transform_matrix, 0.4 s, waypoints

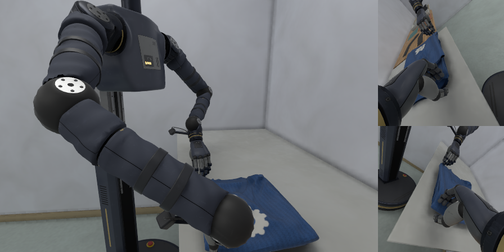R 444 -289 67, -5 16 -98, -29 94 17, 34, tips 15 22 124, 21 71 125, 4 71 125, -13 72 121, -27 74 109. L 284 44 62, 4 -7 -100, -54 83 -8, 32, tips 15 -23 124, 21 -70 125, 4 -70 125, -12 -70 122, -27 -72 109. Base. Camera 541 -675 447, -36 90 -23, 93 37 -2
right matrix: -0.955 -0.293 -0.053 0.444 -0.297 0.940 0.165 -0.289 0.002 0.173 -0.985 0.067; gripper: 0.034; thumb: 0.015 0.022 0.124; index: 0.021 0.071 0.125; middle: 0.004 0.071 0.125; ring: -0.013 0.072 0.121; little: -0.027 0.074 0.109
left matrix: -0.838 -0.544 0.044 0.284 -0.546 0.835 -0.072 0.044 0.003 -0.084 -0.996 0.062; gripper: 0.032; thumb: 0.015 -0.023 0.124; index: 0.021 -0.070 0.125; middle: 0.004 -0.070 0.125; ring: -0.012 -0.070 0.122; little: -0.027 -0.072 0.109
base: 0.000 0.000 0.000

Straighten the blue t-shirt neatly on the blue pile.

right matrix: -0.955 -0.292 -0.054 0.444 -0.297 0.940 0.166 -0.288 0.002 0.175 -0.985 0.098; gripper: 0.035; index: 0.021 0.072 0.125; ring: -0.013 0.073 0.121
left matrix: -0.838 -0.544 0.043 0.283 -0.545 0.835 -0.072 0.046 0.003 -0.084 -0.996 0.091; middle: 0.004 -0.071 0.125; little: -0.028 -0.071 0.109
